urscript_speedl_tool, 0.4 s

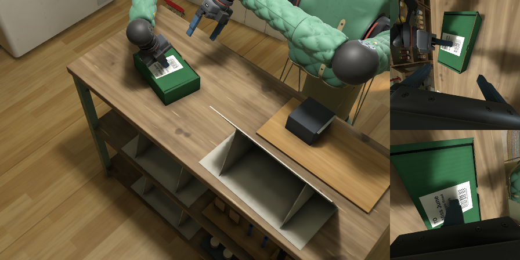R -102 1135 1109, 34 91 22, 76 -41 50, 0. L 30 1018 1136, -49 82 -30, 69 58 44, 110. Camera 1218, 0 81 58, 100 -1 0

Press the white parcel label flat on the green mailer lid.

speedl(in_tool([-0.001, 0.033, -0.023, 0.00, 0.00, 0.00]), a=5) # right
rq_move(255) # right
speedl(in_tool([0.001, -0.001, 0.002, 0.00, 0.00, 0.00]), a=5) # left
rq_move(0) # left
